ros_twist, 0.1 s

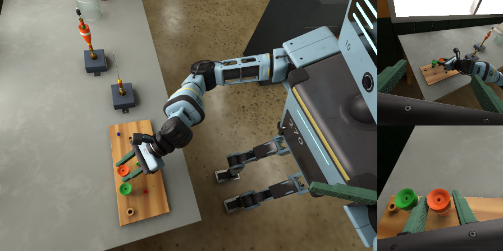R 696 -58 65, 80 22 -56, 26 -96 0, 42. L 423 177 415, 74 -50 -44, -56 -83 -1, 110. Base. Camera 633 117 680, -25 -42 -87, -96 25 15

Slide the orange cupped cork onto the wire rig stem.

right_twist: {linear: {x: 0.000, y: 0.001, z: -0.005}, angular: {x: -0.03, y: -0.08, z: 0.01}}
right_gripper: {position: 0.002}
left_twist: {linear: {x: 0.000, y: 0.000, z: 0.000}, angular: {x: 0.00, y: 0.00, z: 0.00}}
left_gripper: {position: 0.110}
cmd_vel: {linear: {x: 0.000, y: 0.000}, angular: {z: 0.00}}
